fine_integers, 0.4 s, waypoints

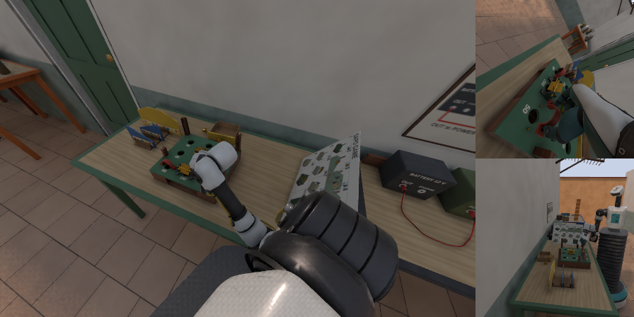R 433 -265 135, 15 -29 -95, 91 41 1, 27, tips 15 18 124, 15 74 125, 6 45 62, -10 43 56, -22 42 51. Base. Head -46 46. Camera 71 -62 665, 45 -50 -74, -72 -70 3
43271,-26466,13531,15521,23850,-2420,2678,1498,1778,12449,1509,7371,12541,638,4542,6236,-979,4274,5576,-2176,4169,5123,0,0,0,-7997,8006

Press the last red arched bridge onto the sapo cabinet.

42581,-26152,11942,16185,23794,-2538,1135,1602,3592,12129,1711,5595,12145,640,4544,6228,-992,4215,5598,-2114,4122,5155,6,-1,0,-7990,8006
